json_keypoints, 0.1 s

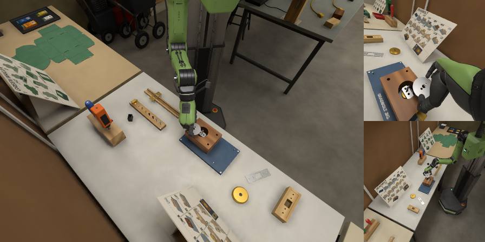R 503 -160 115, 9 22 -97, 94 -34 1, 34, tips 14 14 112, 15 80 114, 6 45 63, -10 43 56. Base. Camera 901 -270 806, -54 8 -84, 13 99 1
{"arm": {"points": [492.1, -186.7, 231.4, 478.2, -151.0, 114.5, 528.5, -169.5, 115.2], "thumb": [14.4, 14.1, 112.5], "index": [15.3, 79.8, 113.6], "middle": [6.2, 45.5, 63.0], "ring": [-10.0, 43.3, 55.8]}, "base": [0.0, 0.0, 0.000]}

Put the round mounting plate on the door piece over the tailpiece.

{"arm": {"points": [494.6, -163.6, 228.7, 487.2, -129.2, 112.4, 523.6, -140.4, 113.0], "thumb": [14.1, 25.1, 110.5], "index": [16.8, 67.9, 110.6], "middle": [6.3, 45.5, 63.0], "ring": [-10.0, 43.3, 55.7]}}
